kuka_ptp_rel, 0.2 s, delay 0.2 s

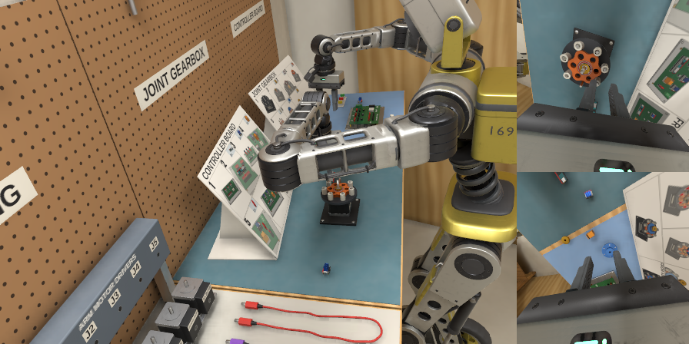R joints 94 50 -86 100 -86 96 141, 455 -233 173, 0 0 -100, 100 -2 0, 37. L joints 88 37 -87 122 89 -92 10, 345 101 123, 0 0 -100, 96 26 0, 24. Torso joints 440. Base. Camera -72 987 728, 50 -70 -50, -86 -49 -18

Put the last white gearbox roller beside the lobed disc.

R: PTP_REL {A1 -1.68, A2 8.15, A3 0.16, A4 3.12, A5 -0.94, A6 -1.27, A7 -7.16}
R: GRIP(24.3)
L: PTP_REL {A1 -0.66, A2 8.74, A3 0.77, A4 2.26, A5 -0.03, A6 -0.17, A7 -6.50}
